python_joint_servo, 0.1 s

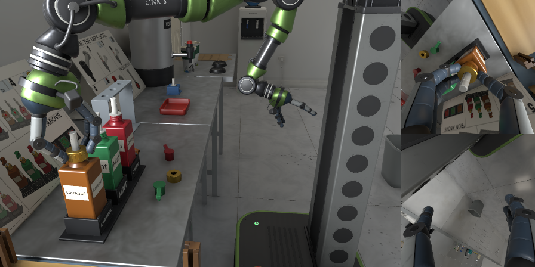R joints -5 -5 32 18 -101 35, 17 -205 734, -65 -15 -75, 69 -52 -50, 126, tips 0 -75 146, 12 74 147, -12 74 147. L joints 36 24 64 -7 -59 -166, 530 557 954, -12 -13 -99, 66 73 -17, 27, tips 0 23 144, 12 -21 146, -12 -21 146. Torso joints 821. Base. Camera 239 1055 1217, 12 -91 -41, -99 -12 -2
right.servo_j([-0.092, -0.083, 0.560, 0.316, -1.771, 0.618])
right.gripper.move(0.126)
right.move_thumb(0.000, -0.075, 0.146)
right.move_index(0.012, 0.074, 0.147)
right.move_middle(-0.012, 0.074, 0.147)
left.servo_j([0.630, 0.421, 1.117, -0.123, -1.024, -2.897])
left.gripper.move(0.027)
left.move_thumb(0.000, 0.023, 0.144)
left.move_index(0.012, -0.021, 0.146)
left.move_middle(-0.012, -0.021, 0.146)
torso.move(0.821)
base.move(0.000, 0.000, 0.000)

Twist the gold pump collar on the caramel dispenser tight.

right.servo_j([-0.092, -0.082, 0.558, 0.315, -1.771, 0.618])
left.servo_j([0.630, 0.421, 1.117, -0.122, -1.025, -2.897])
left.gripper.move(0.033)
left.move_thumb(0.000, 0.027, 0.144)
left.move_index(0.012, -0.025, 0.146)
left.move_middle(-0.012, -0.024, 0.146)
